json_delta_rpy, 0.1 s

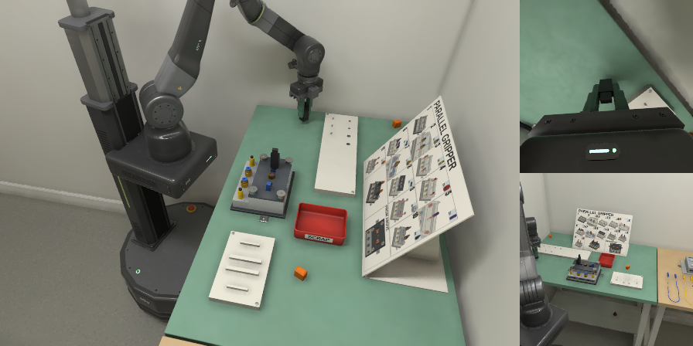R 421 317 49, 0 0 -100, 45 89 0, 23. Base. Camera 773 -735 774, -33 65 -68, 89 45 -1

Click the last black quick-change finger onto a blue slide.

{"arm": {"position": {"x": 2.0, "y": -13.4, "z": 18.0}, "rotation": {"roll": 0.0, "pitch": 0.0, "yaw": -1.7}, "grip": 0.00}}
